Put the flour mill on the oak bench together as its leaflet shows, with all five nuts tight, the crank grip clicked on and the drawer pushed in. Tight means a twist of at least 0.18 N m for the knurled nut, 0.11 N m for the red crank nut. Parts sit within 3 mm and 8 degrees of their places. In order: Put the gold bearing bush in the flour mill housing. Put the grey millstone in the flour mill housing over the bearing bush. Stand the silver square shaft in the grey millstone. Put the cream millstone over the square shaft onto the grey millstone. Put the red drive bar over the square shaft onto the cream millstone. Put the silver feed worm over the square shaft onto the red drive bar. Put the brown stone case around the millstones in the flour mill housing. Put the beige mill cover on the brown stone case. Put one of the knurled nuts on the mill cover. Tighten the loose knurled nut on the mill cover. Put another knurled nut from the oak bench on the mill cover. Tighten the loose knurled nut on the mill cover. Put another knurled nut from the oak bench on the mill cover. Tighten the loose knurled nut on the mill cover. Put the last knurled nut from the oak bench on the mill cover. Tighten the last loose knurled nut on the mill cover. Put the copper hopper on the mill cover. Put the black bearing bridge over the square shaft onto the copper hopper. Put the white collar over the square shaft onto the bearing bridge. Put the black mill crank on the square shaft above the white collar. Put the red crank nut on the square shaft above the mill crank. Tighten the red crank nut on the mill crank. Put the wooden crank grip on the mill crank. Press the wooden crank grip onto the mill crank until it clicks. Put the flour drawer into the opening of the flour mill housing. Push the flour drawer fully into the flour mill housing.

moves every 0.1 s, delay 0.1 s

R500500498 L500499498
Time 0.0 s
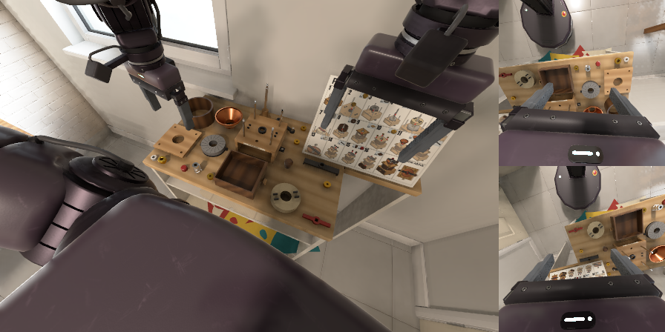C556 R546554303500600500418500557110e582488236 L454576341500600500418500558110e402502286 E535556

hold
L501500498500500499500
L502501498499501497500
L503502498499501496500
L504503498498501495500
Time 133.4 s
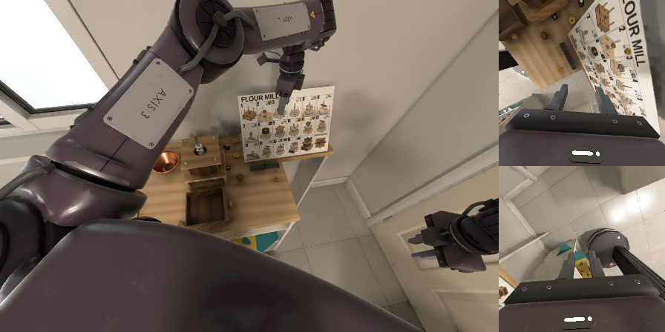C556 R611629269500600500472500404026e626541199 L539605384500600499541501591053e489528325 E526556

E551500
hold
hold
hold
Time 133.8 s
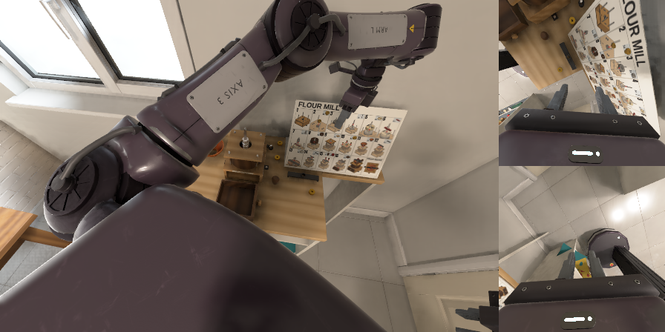C556 R616629236500600500447500416026e611541166 L579605367500600499565501576053e515528325 E542556

hold
hold
hold
L496506496500497500500
L494514492500494500500
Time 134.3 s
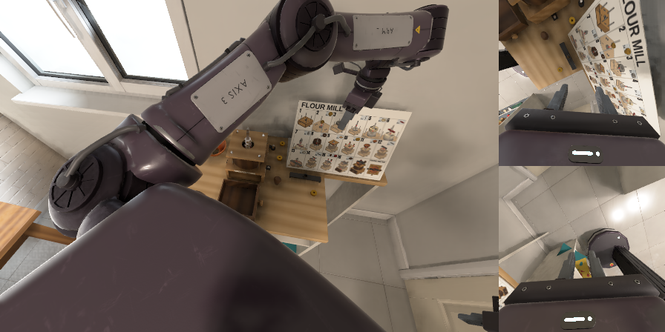C556 R616629236500600500446500416026e611541165 L580605367500600500565500576053e515528325 E543556

L492525487500488500500
L491533482500481500493
L490537480500476500500
L491538480500473500500
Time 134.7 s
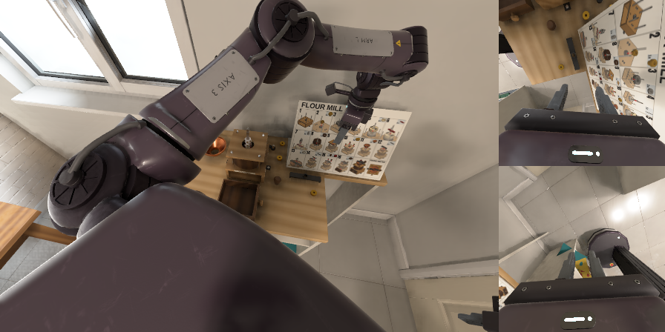C556 R616629236500600500446500416026e611541165 L577619359500600500541501591053e508533334 E543556

L492537480500472500500
L492535481500473499500
L492534482500473499500
L492534483500472500500e499522503
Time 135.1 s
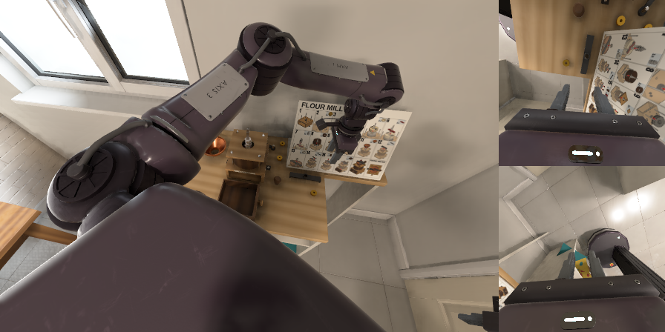C556 R616629236500600500446500416026e611541165 L575634352500600500505500600046e505541338 E543556

L492535482500472500500e501523502
L492535482500473500500e499526500
L492537482500474500500e500525498
L492538482500476500500
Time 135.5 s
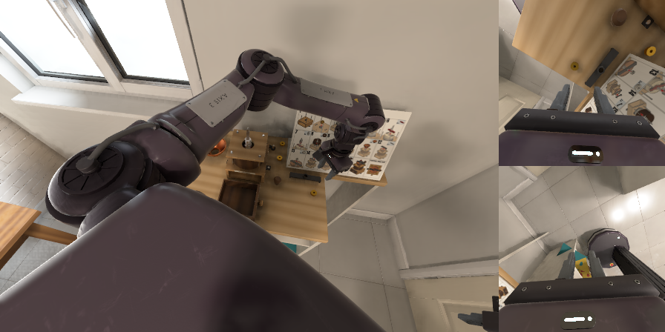C556 R616629236500600500446500416026e611541165 L572650344500600500463500593046e503552339 E543556

L493533484500480499500
L494527488500485499500
L496519493500492500500
L497511497500497500500
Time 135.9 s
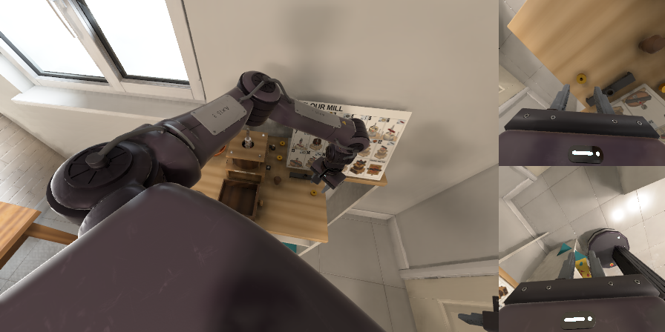C556 R616629236500600500446500416026e611541165 L570664338500600500439500579046e503561339 E543556

L498504499
hold
hold
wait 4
L500499501
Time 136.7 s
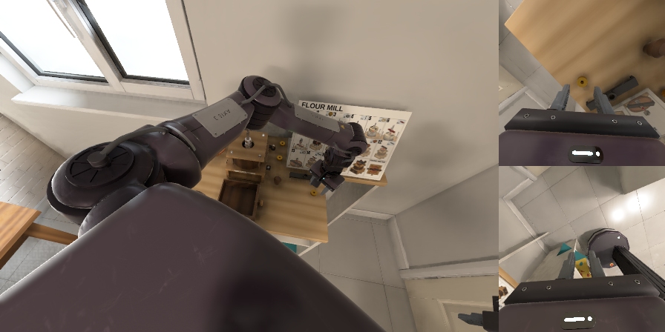C556 R616629236500600500446500416026e611541165 L570666338500600500438500579046e503563338 E543556

hold
hold
L498499500
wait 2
L498503500
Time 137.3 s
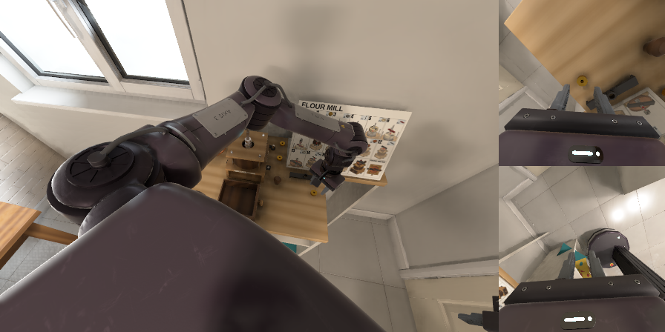C556 R616629236500600500446500416026e611541165 L570666338500600500438500579046e503563338 E543556

L498509500
L498516500
L497520499500499500500
L498519499
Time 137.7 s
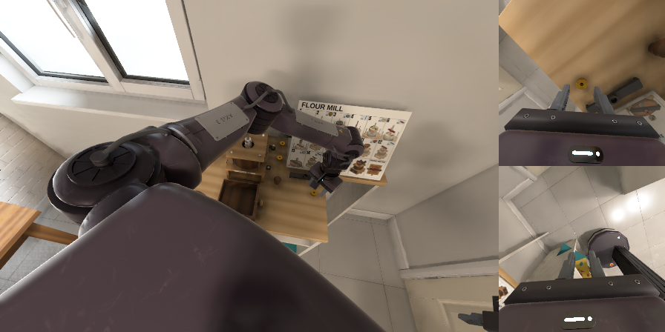C556 R616629236500600500446500416026e611541165 L570673338500600500438500578046e504567336 E543556

L498516500
L499511500
L499506499
L498502500
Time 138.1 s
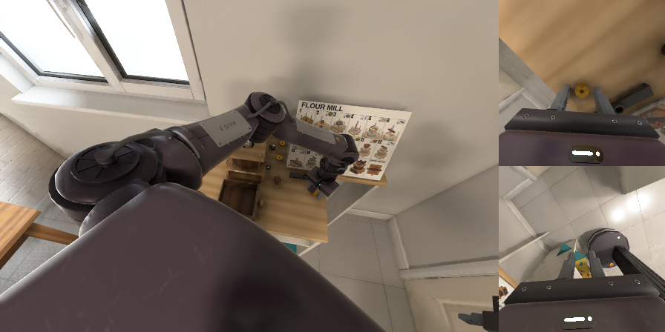C556 R616629236500600500446500416026e611541165 L570678338500600500437500578046e506571334 E543556

hold
hold
L498499500500500500467
hold
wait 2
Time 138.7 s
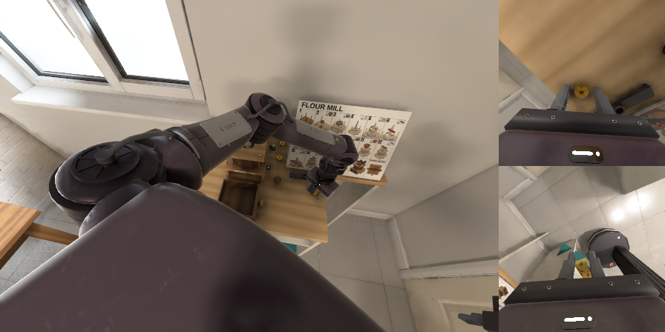C556 R616629236500600500446500416026e611541165 L570679338500600500437500578046e506571334 E543556

hold
hold
hold
hold
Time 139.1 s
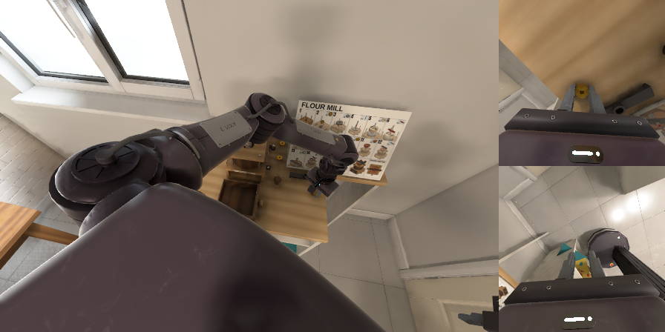C556 R616629236500600500446500416026e611541165 L570679338500600500437500578024e506571334 E543556

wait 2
L498493499
L496486500
L488478504e490485512
L478471507500498500500e480480519
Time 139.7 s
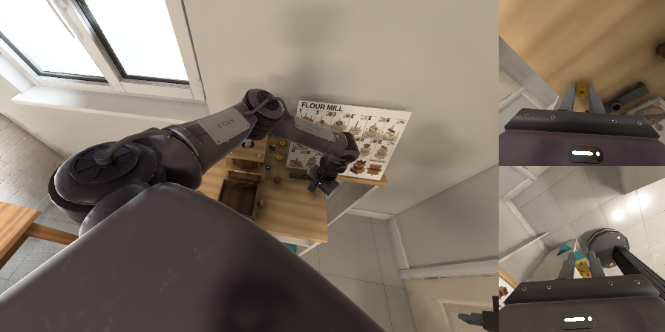C556 R616629236500600500446500416026e611541165 L569675338500600500438500578024e504569335 E543556

L469468511500497500500e468480523
L464468512499497500500e463482522
L461469513499496500500e462482519
L462469513500495500500e462483515
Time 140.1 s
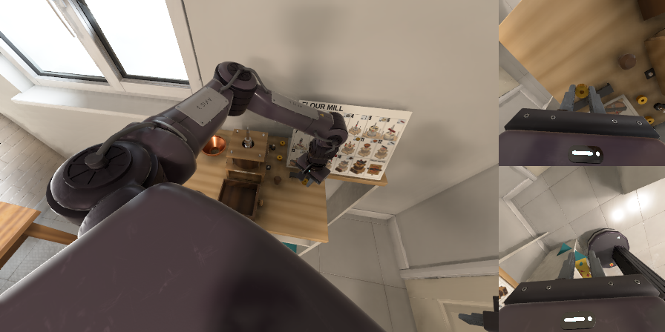C556 R616629236500600500446500416026e611541165 L555660343500600500434500575024e490560345 E543556

L462470513500495501500e463484511
L461470513500496501500e462483508
L461470513499496500500
L462470514499496500500
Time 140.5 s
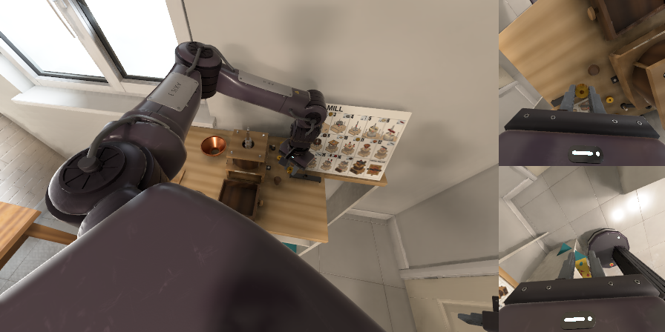C556 R616630236500600500446500416026e611541165 L537646350501600500428500570024e467551352 E543556

L460471514500496501500e464477500
L461472513500496500500e465472497
L462475513500496500500e466479494
L464481512500497501500e470486493
